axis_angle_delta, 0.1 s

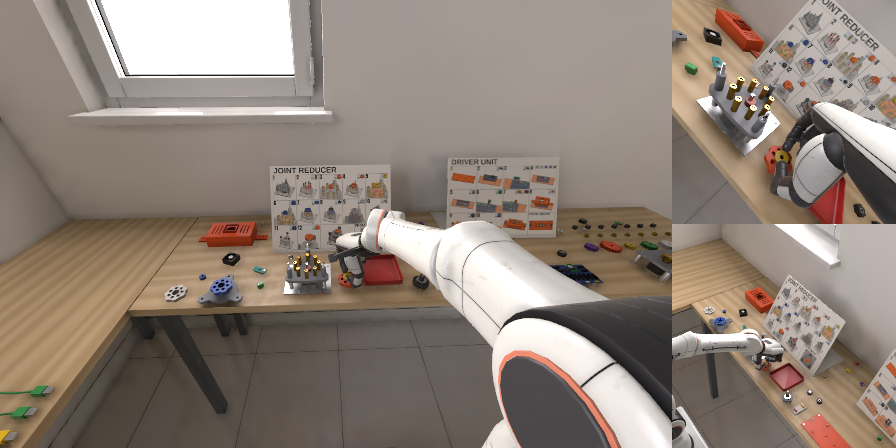R 576 89 25, 1 0 -100, 96 29 1, 9, tips 24 45 155, 25 86 157, 9 63 92, -14 60 82, -31 58 74. Base. Camera 29 152 586, 83 -4 -56, -5 -100 0

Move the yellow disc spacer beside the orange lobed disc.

position: -0.1 0.1 -0.3; gripper: 0.0; thumb: 0.0 0.4 -0.1; index: 0.1 -0.4 -0.2; middle: 0.0 0.0 0.0; ring: 0.0 0.0 0.0; little: 0.1 0.0 0.0
base: 0.0 0.0 0.0
